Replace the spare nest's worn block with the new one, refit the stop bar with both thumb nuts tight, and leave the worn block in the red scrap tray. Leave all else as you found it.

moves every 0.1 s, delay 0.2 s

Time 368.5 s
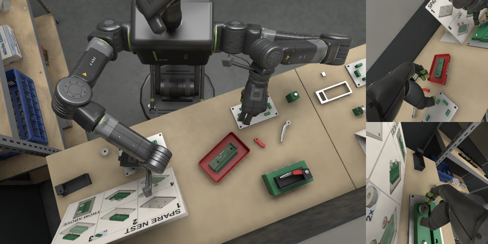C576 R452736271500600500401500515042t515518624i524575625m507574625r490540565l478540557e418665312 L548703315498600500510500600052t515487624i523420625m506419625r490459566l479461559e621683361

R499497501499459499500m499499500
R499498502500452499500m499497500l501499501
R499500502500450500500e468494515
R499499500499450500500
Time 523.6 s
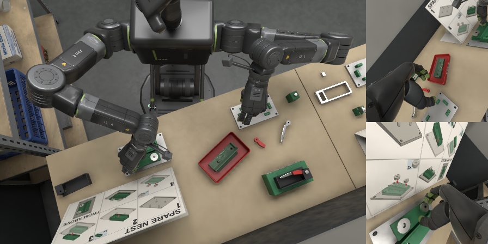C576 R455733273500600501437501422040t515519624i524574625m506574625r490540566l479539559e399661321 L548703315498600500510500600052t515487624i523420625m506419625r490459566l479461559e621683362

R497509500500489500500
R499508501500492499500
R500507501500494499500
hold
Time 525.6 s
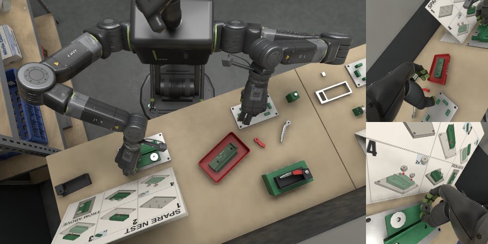C576 R453737272501600501455501411025t515529624i524568626m506569625r490540566l479539559e393664323 L548703315498600500510500600052t515487624i523420625m506419625r490459566l479461559e621683362

Rt503526490i498485496m499486495l501500497
Rt503526490i498486496r500500497
Rt503527489i498486496m499486495r500500497l501501497
Rt503528488i498486495r500500497
R499499501500503500500t504532486i498484494m500484493r500500497l500500498
R499499501500507500500t504533485i498483494m500483493r500500497l500500498
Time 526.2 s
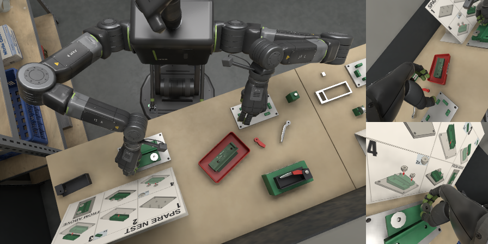C576 R453737272501600501455501411020t515531624i524565625m506567625r490540562l479540556e393664323 L548703315498600500510500600052t515487624i523420625m506419625r490459566l479461559e621683362

R499499501500512500500t504535483i497482494m500482492l500500498
R498499501500516500500r500501498l500501498
R498499501500518500500r500501498
R498499501500518501500
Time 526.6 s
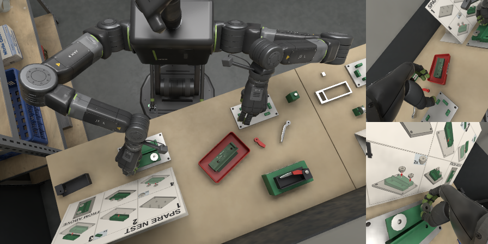C576 R453737272501600500445501416020t513531624i524565625m507567625r490540558l479540553e397664321 L548703315498600500510500600052t515487624i523420625m506419625r490459566l479461559e621683362

R497499502500518501500t509535483m498481492r499501499l500501499e516497494
R497499502500517500500
R496499502500515500500t512535484r500501499
R496499502500511500500
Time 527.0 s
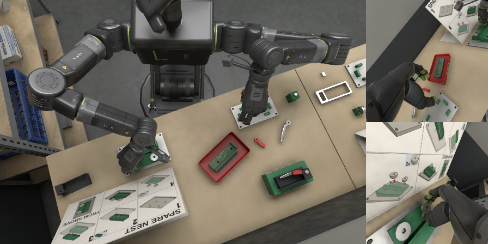C576 R454737272500600500429500430019t509532623i524564625m506567625r490541557l479541552e402663318 L548703315498600500510500600052t515487624i523420625m506419625r490459566l479461559e621683362

R496499502501507500500t515534484r500502499
Rt516535483
hold
hold
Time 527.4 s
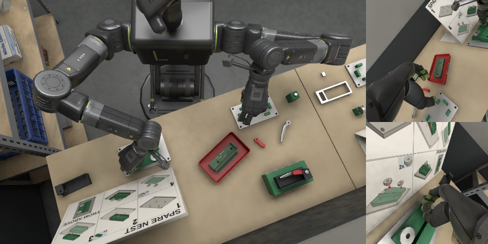C576 R454737271501600500419501441018t507532623i525563625m505567625r490542556l478542551e405663317 L548703315498600500510500600052t515487624i523420625m506419625r490459566l479461559e621683362

R496499503500508501500t518543475i495478491m501477489
R495499503500514501500t519545473i495477490m500476488
R496499503500517500500t519547471i495474489m499473487
R498499501500516499500t518548470i496472488m500477489
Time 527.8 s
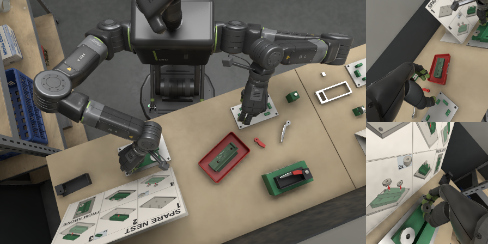C576 R454737271501600500418500443018t508532623i525563625m506567625r490543556l478542551e405664317 L548703315498600500510500600052t515487624i523420625m506419625r490459566l479461559e621683362

R498499498500511500500i498468486m504491496
Rt508545473i503471488m501490495
R499499493m500497499
R500499492e503497501
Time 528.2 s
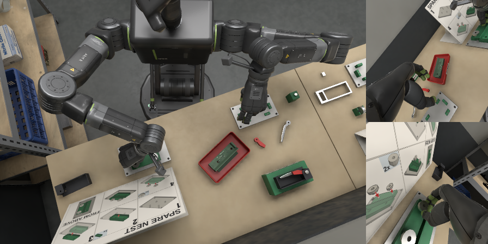C576 R452737274500600501408500461007t516535623i519567626m505547617r490543556l478542551e408665315 L548702316498600500510500600052t515487624i523420625m506419625r490459566l479461559e621683362

Rt512542474i492468487m501492497
Rt516536477i490471488m500488494
hold
R502497498t516531482i492473489m500489494r500500501
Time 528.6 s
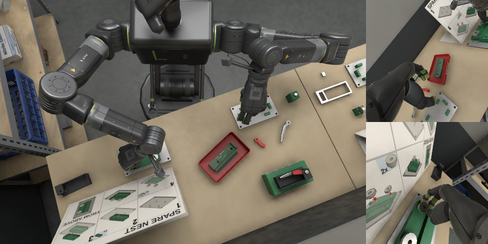C576 R452738273499600500407500462000t504546618i529563625m505551620r490543556l478542551e409664315 L548703315498600500510500600052t515487624i523420625m506419625r490459566l479461559e621684361

R503496503t513509497i497486495m499494497r500499502l501499503
R504492507t509485506i499501499m501501500r500499505l501498507
R505488507t507477508i499506501m502504501r500498505l500498505
R505487504t508476508i499505500m501504501
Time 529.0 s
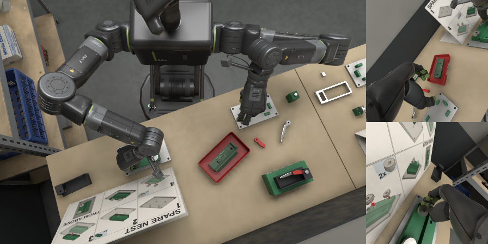C576 R450737272500600500407500463000t506555616i525557625m503558624r490543557l478541552e408664316 L547703314498600501510500600052t515487624i523420625m506419625r490459566l479461559e621684361

Rt509476507i499502500r500500502l500500502
Rt505490502r500500502
Rt501499500i500499500r500500502
Rt498504500r500500502l500500501
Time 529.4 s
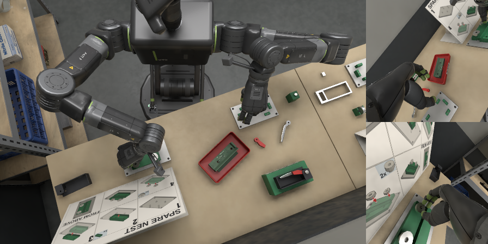C576 R452733273500600500408500462017t515530624i524564625m506562625r490541562l478539557e408662317 L548702315498600500510500600052t515487624i523420625m506419625r490459566l479461559e621684362

Rt498502500i500501500m500502500r500500502
R499499501500499500500t499495500i500508500m500507500
R500499501500497500500t500490500i500515500m500511500r500499502
R500499500500495500500i500510500r500499501
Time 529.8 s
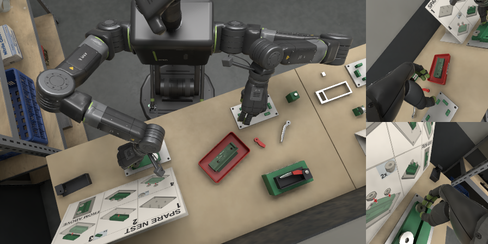C576 R452734273500600500408500462018t515530625i524562625m506563626r490541565l478539559e408662317 L548703315498600500510500600052t515487624i523420625m506419625r490459566l479461559e621684361

R500498500500493499500i500504500
R499498499500491499500
R499499499500489500500i500499500
R500499499500487500500
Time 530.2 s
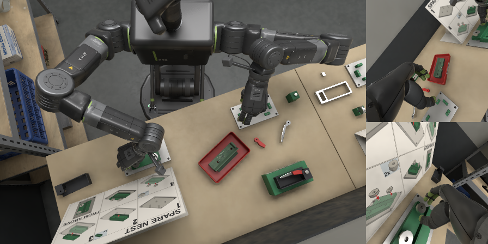C576 R452734273500600500410500456039t515521625i524575625m506574626r490540566l478539559e407662317 L548703315498600500510500600052t515487624i523420625m506419625r490459566l479461559e621684361

R500499499500487500500
R500499499500488500500
R499500500500488500500e492498504
R499500501499487500500
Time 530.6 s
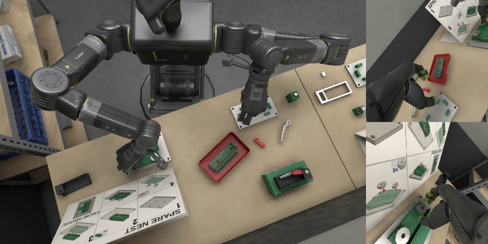C576 R452733272500600501420501440039t515520625i524574625m506574626r490540566l478539559e403662319 L548703315498600500510500600052t515487624i523420625m506419625r490459566l479461559e621684361

R499499501499487500500
R499501501500487500500
R499500500500488499500
R499500501500488499500
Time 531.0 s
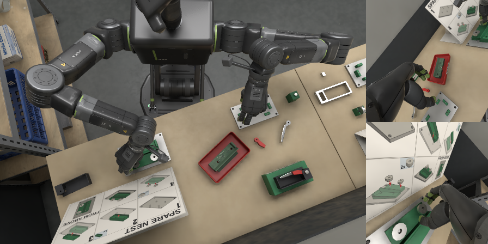C576 R452734272500600500432500426039t515520625i524574625m506574626r490540566l478539559e399662321 L548703315498600501510500600052t515487624i523420625m506419625r490459566l479461559e621683362

R499500502500488500500
R499502502500488500500
R499506502500490500500
R499507501500493500500
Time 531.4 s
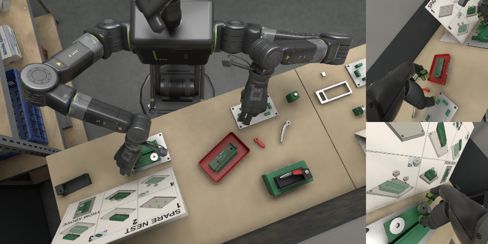C576 R452734272500600500446500416039t515520625i524574625m506574626r490540566l478539559e394663322 L548703315498600500510500600052t515487624i523420625m506419625r490459566l479461559e621683362

R500506501500495500500e497501501
R499506501500497500500
Rt500499500
R498506501
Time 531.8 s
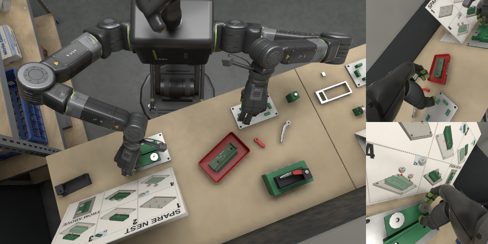C576 R453735273500600500454500411039t515520625i524574625m506574626r490540566l478539559e393664323 L548703315498600500510500600052t515487624i523420625m506419625r490459566l479461559e621683362

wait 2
Rt501503500i500496500m500495500
Rt500504500i500495500m500494500
Ri500495500m500494500
Rt500504500i500495500m500494499
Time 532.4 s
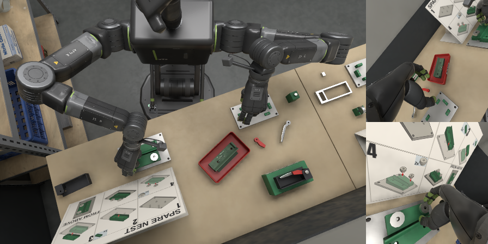C576 R453736273501600501455501411036t515521624i524572625m506571626r490540566l478539559e393664323 L548703315498600500510500600052t515487624i523420625m506419625r490459566l479461559e621683362

Ri500501500m500499499
Rt500505500i500501500
Rt501506499i500496499m500496499
Rt502519496i499488498m500489497r500500498l501500498
Rt503532490i498482495m499483494r500500497
Rt504534486i497480494m499481492r500500497l501500497
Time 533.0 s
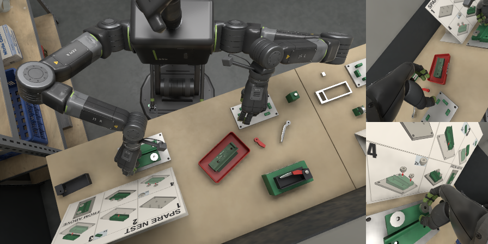C576 R453735273501600501455501411033t515521624i524570626m506569625r490540566l478539559e393664323 L548703315498600500510500600052t515487624i523420625m506419625r490459566l479461559e621683362

Rm499485493r500500497
Rt504532486i497480493m500484493r500500497l500500498
Ri497479493r500500497l500500498
Rr500500497l500500498
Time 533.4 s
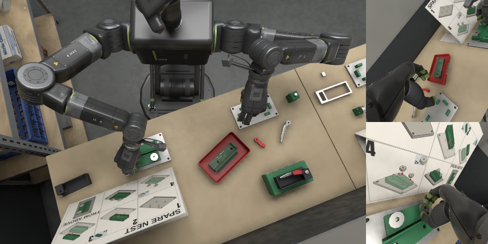C576 R452736272500600500455500411019t516530623i524567625m505563624r490540563l479540556e393664323 L548703315498600500510500600052t515487624i523420625m506419625r490459566l479461559e621683362

hold
Rt503532486i498479493r500501497l500501498
hold
hold
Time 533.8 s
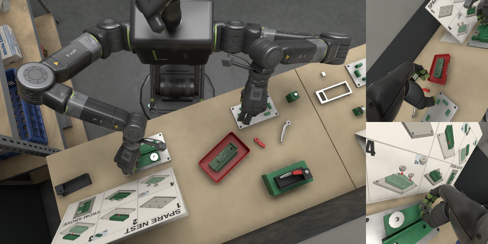C576 R452736272500600500455500411019t516530623i523566625m506563624r490540559l479540554e393664323 L548703315498600500510500600052t515487624i523420625m506419625r490459566l479461559e621683362

R500502502500504500500r499501499l500501499
R500502502500508500500
R500502502501513500500
R500502502501518500500t506532486r500501499
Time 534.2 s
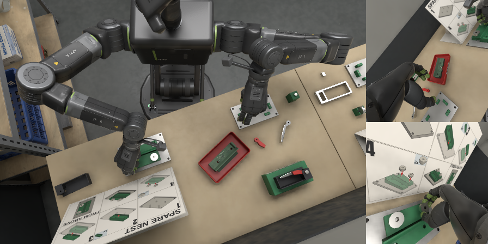C576 R452736272500600500454500411019t514530623i525566625m507563624r490541557l479541552e393664323 L548703315498600500510500600052t515487624i523420625m506419625r490459566l479461559e621683362

R500502501501520500500
R499502501500520500500e518498492
R499502501500516500500
R499502501500513500500
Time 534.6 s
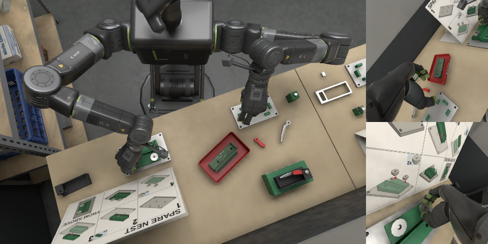C576 R453736272500600500436500424019t513530623i525565625m507563624r490542556l478541551e398664320 L548703315498600500510500600052t515487624i523420625m506419625r490459566l479461559e621683362

Rt508532485i496481493r500501500
hold
hold
Rt504518494i498490497m499491497
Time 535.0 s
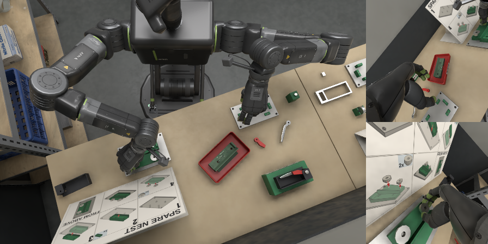C576 R453736272500600500423500436019t513530623i525565625m507563624r490542556l478541551e403663318 L548703315498600500510500600052t515487624i523420625m506419625r490459566l479461559e621683362

Rt499500500i500499500m500501500r500499500
Rt499499500i500501500
Rt499499500i500502500m500502500
Rt500499500i500502500m500502500
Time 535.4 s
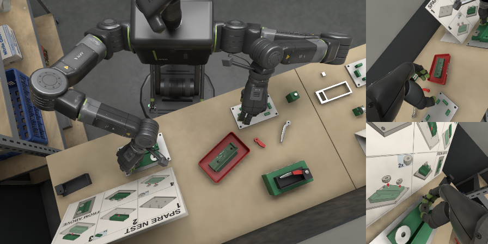C576 R453736272500600500423500436021t514529623i525566625m506563625r490543556l478541551e403663318 L548703315498600500510500600052t515487624i523420625m506419625r490459566l479461559e621683362

Rt500498500i500502500m500503500
Rt501494500i500505500m500506500r500500503l500499501
Rt502494501i499504500r500499504l500498505
Rm500504501r500497504
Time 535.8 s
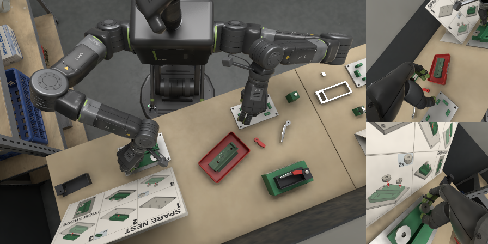C576 R453737272500600500423500436027t513526623i525569625m507567625r490542556l478541551e403664318 L548703315498600500510500600052t515487624i523420625m506419625r490459566l479461559e621683362

Rt501499501i499501500r500499505l500499503
R499498501500497500500r500500504l501500502
R499498501500490500500r500501503
R500498501500486499500r500500502l501500502
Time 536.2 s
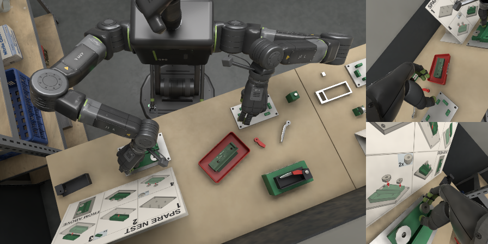C576 R453737272500600500423500436036t515521624i524572625m507572625r490540562l478539556e403664318 L548703315498600500510500600052t515487624i523420625m506419625r490459566l479461559e621683362

R499499501500484499500r500500502l500500502
R499500501500488500500
R499500501500494500500l500500501
hold
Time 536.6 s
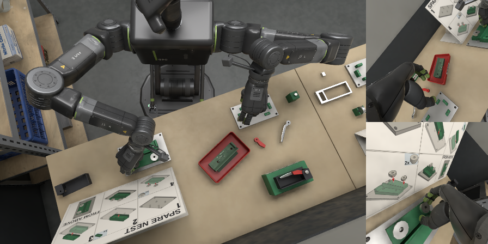C576 R453737272500600500435501424036t515521624i524572625m507572626r490540565l479539558e399664320 L548703315498600500510500600052t515487624i523420625m506419625r490459566l479461559e621683362

hold
hold
Rt500503500i500497500m500497500
Rt500506500i500495500m500494500
Ri500495500
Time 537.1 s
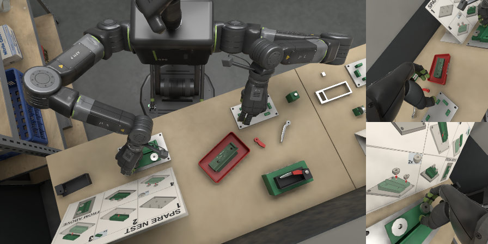C576 R453737272500600501439501421036t515521624i524572625m507572626r490540566l479539559e397664320 L548703315498600500510500600052t515487624i523420625m506419625r490459566l479461559e621683362

Rt500505500i500495500m500494500
Rt500505500i499500500m500499500
Rt500502500
Rt501513496i499491498m499492497r500500499l500500499
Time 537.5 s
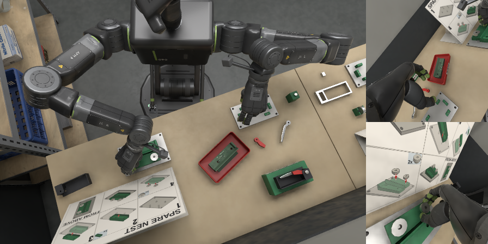C576 R452737272500600501439501421025t515528625i524568626m507566626r490540566l479539559e397664320 L548703315498600500510500600052t515487624i523420625m506419625r490459566l479461559e621683362

Rt503527490i498483495m499484493r500500497l500500497
Rt504536483i497478492m499480490l501500497
Rm499482491r500500497
Rt504536483i497478492m500482492r500500497l501501498
Rl500500498
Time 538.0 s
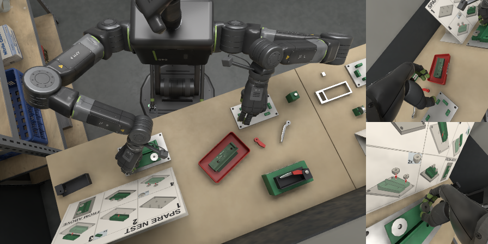C576 R453737272500600501439501421020t515531624i523567625m506564624r490540563l479539556e397664320 L548703315498600500510500600052t515487624i523420625m506419625r490459566l479461559e621683362

Rm500483493r500500497l500500498
R500499500l500500498
R500499500500502500500t503528488i498482494m499486494r500501497l500501498
R500499500500505500500t503525490i499484495m500488495l500501498
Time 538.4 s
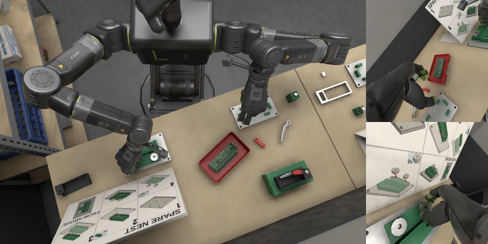C576 R452737272500600501439501421020t515531624i523567625m507564625r490540560l479540554e397664320 L548703315498600500510500600052t515487624i523420625m506419625r490459566l479461559e621683362

R500499501500510500500t503527489i498483495r500501498e510497497
R500499501500515500500t504532487i497482494m499486494l500501499
R499499501500519500500t506535484i497480493m499484492r499501499l500501499
R499498501500520500500t507533485i497481494m500484493r499501499
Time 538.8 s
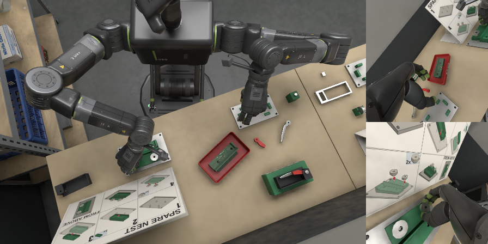C576 R453737272500600501433501426020t513530624i524566625m506563625r491541557l479541552e399664319 L548703315498600500510500600052t515487624i523420625m506419625r490459566l479461559e621684362

R499498501500518500500t507526490i498485495m500488495
R499499501500514500500r500501499
R499499500500509500500
Rt508526490
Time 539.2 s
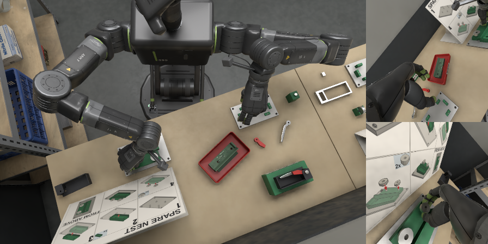C576 R453737272500600501416501445019t511531624i524565625m506563625r490542556l478542551e405664317 L548703315498600500510500600052t515487624i523420625m506419625r490459566l479461559e621684361

hold
Rt509530488i497484495m500487495
Rt509533485i496482493m500485493
R499499501500501500500t510537482i496480492m500484492
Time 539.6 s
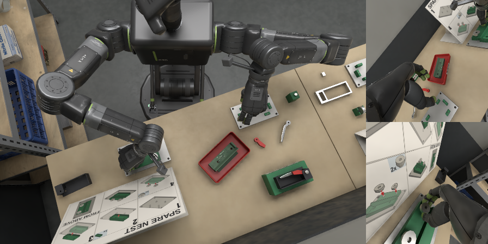C576 R453737272500600500412501452019t512530624i525565625m506563625r490543556l478542551e407665316 L548703315498600500510500600052t515487624i523420625m506419625r490459566l479461559e621684361

R499499500500506500500
R499499500500511500500
R499499500499513500500i496480493e509499497
R498499500499513500500
hold
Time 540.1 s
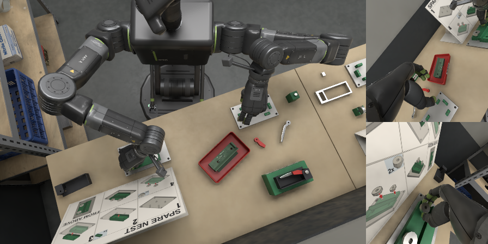C576 R453737272500600501409501459018t512530624i525565625m507563625r490543556l478542551e408665315 L548703315498600500510500600052t515487624i523420625m506419625r490459566l479461559e621684361

R498499500500504500500t512537482
hold
hold
hold
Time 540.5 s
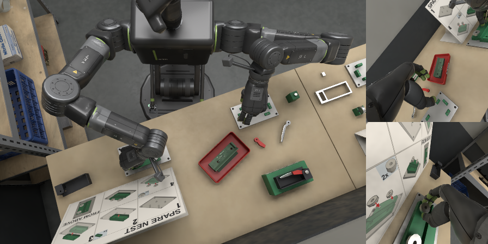C576 R453737272500600500405500470018t512530624i524565625m507563625r490543556l478542551e410665314 L548703315498600501510500600052t515487624i523420625m506419625r490459566l479461559e621683362

R499499500500505500500
R499499500500510500500
R499499500500512500500
R498499500500512500500
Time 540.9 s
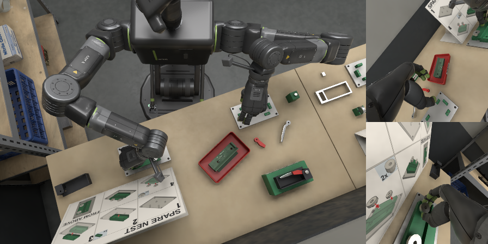C576 R453737272500600500404500472019t512530624i524565625m507563625r490543556l478542551e411665314 L548703315498600500510500600052t515487624i523420625m506419625r490459566l479461559e621683362

R498499500500508500500
Rt513537482i497480492m498484493
hold
hold
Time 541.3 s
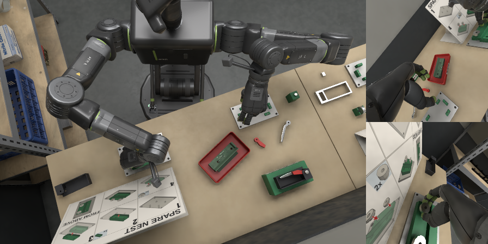C576 R453737272500600501401500486018t512530624i524565625m507563625r490543556l478542551e413666313 L548703315498600500510500600052t515487624i523420625m506419625r490459566l479461559e621683362

R498499500499505500500
R498499500499510500500
R498499500500512500500e507500498
R498499499500511500500e509496500
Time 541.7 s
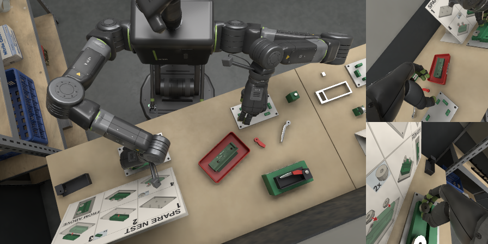C576 R453737272500600500400500490018t512530624i525564625m505562625r490543556l478542551e414667313 L548703315498600500510500600052t515487624i523420625m506419625r490459566l479461559e621683362

R498499500500508500500
R498499500t515537482i495480492m500486494
hold
hold
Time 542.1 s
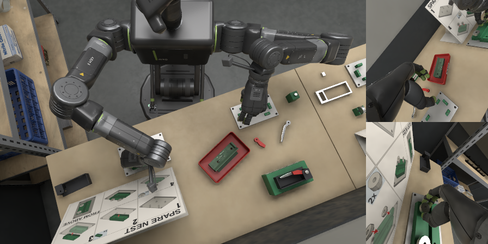C576 R453737272500600500400500502017t512531624i525564625m505562625r490543556l478542551e416666312 L548703315498600500510500600052t515487624i523420625m506419625r490459566l479461559e621684361

hold
R498499500500508500500
R498499499500515500500
R498499499500513500500
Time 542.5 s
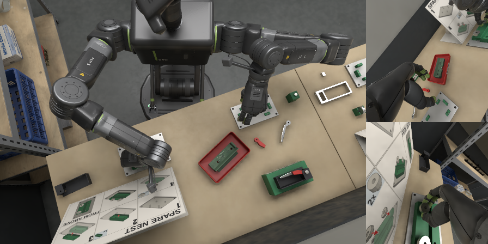C576 R453737272500600500400500502018t512530624i523565625m505562625r490543556l478542551e416666312 L548703315498600500510500600052t515487624i523420625m506419625r490459566l479461559e621683361

R497499500499506500500t516538481
R497499500
hold
hold
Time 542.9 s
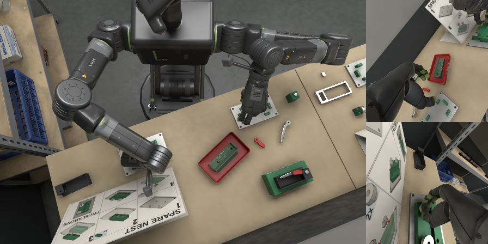C576 R453737271500600500401500515018t511530624i523564625m505562625r490543556l478542551e417667312 L548703315498600500510500600052t515487624i523420625m506419625r490459566l479461559e621683361

Rt510521493i498489497m500493497
Rt500501500i500499500m500499500
Rt500499500i500501500m500501500
Rt501499500i500502500m500502500
Rt502499500i500503500m500503500
Rt502499500i500503500m500503500
